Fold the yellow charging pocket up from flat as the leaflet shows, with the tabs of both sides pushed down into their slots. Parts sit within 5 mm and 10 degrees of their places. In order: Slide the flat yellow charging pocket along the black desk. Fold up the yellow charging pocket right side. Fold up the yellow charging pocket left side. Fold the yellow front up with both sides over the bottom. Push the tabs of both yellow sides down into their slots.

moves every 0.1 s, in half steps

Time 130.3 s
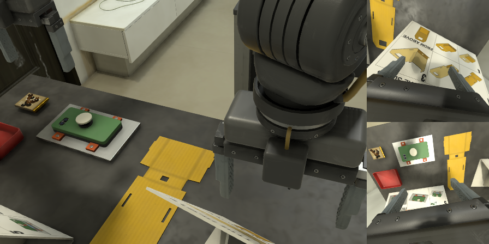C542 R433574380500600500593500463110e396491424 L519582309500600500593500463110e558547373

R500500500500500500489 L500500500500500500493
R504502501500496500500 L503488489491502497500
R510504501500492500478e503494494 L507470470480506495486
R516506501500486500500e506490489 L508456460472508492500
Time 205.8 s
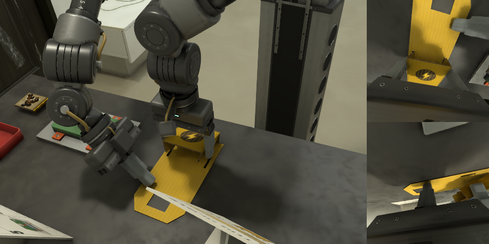C542 R471638365558576472544500590000e456547434 L490634382501600504411500545090e535528364

L501514498
hold
hold
L501508498
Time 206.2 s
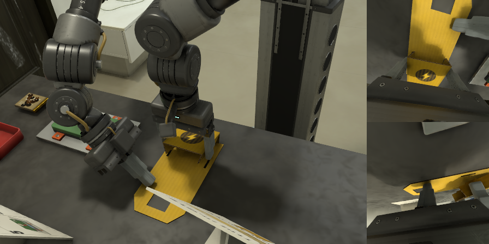C542 R471638365558576472544500590000e456547434 L490635382501600504411500545090e535528365

hold
hold
hold
L499500497500500500500
hold
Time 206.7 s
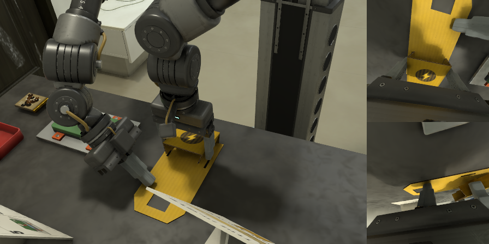C542 R471638365558576472544500590000e456547434 L489635382501600503411500545090e535528365

hold
L500502500
L499500497500500500500
hold
hold
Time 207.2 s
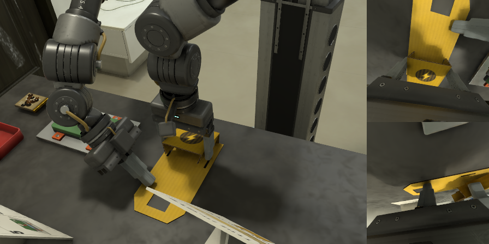C542 R471638365558576472544500590000e456547434 L489634382501600502411500545090e535528365

hold
hold
L502506501504500497508
L502508501
L502508501504500497500
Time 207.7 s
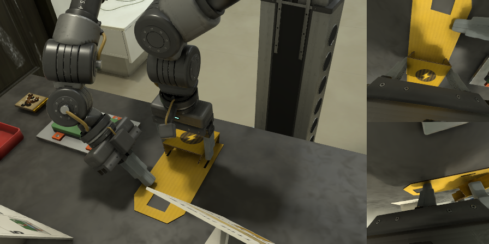C542 R471638365558576472544500590000e456546434 L489635382501600504411500545091e535529365

hold
L501504498501500498508
hold
hold
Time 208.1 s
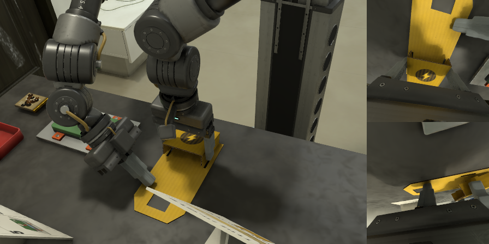C542 R471638365558576472544500590000e456547434 L490635382502600505411500545091e535529365

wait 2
L499504497501500498500
L499506497504500497500
L498508495507500495500
L497508494507500495500
